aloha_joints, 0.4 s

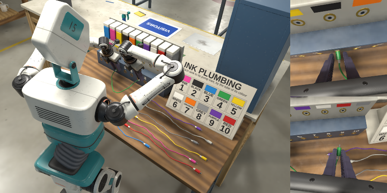R joints 120 39 -103 114 -87 92 -76, 464 -190 149, 32 -20 -93, -53 -85 0, 13. L joints 105 16 -107 81 -91 65 -131, 598 30 61, 36 -11 -93, -29 -96 0, 28. Torso joints 330. Base. Camera -601 -587 1071, 69 24 -69, 35 -94 3
[1.824, 0.282, -1.861, 1.410, -1.589, 1.133, -2.280, 0.22, 2.096, 0.673, -1.794, 1.992, -1.527, 1.607, -1.322, 0.10, 0.330, 0.000, 0.000, 0.000]

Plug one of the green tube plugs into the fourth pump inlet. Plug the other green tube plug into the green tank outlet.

[1.835, 0.292, -1.857, 1.427, -1.586, 1.141, -2.274, 0.20, 2.096, 0.673, -1.794, 1.993, -1.526, 1.607, -1.322, 0.00, 0.330, 0.000, 0.000, 0.000]
